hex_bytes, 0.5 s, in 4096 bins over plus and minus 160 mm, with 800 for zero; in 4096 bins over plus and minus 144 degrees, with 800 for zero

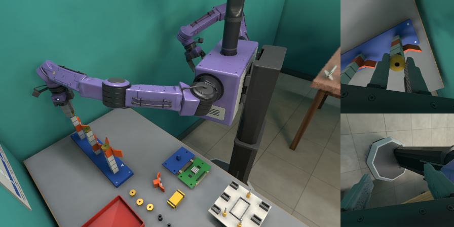R 149 566 1082, 43 87 -23, 68 -48 -56, 94. L -499 569 716, 0 100 0, -15 0 99, 29. Base. Camera 758, -4 64 77, 100 6 0

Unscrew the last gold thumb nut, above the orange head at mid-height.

8008008008008008000007FE7FF7FE8007FF4BFFF9800800800
